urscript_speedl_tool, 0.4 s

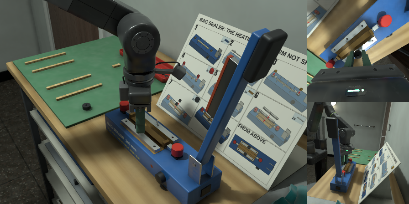R -27 478 624, 0 100 0, 5 0 -100, 23. Base. Camera 571, 0 55 83, 100 -1 0

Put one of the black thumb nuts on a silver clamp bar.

speedl(in_tool([-0.001, -0.001, 0.007, 0.00, 0.00, 0.00]), a=5)
rq_move(254)
set_base([0.000, 0.000, 0.000])
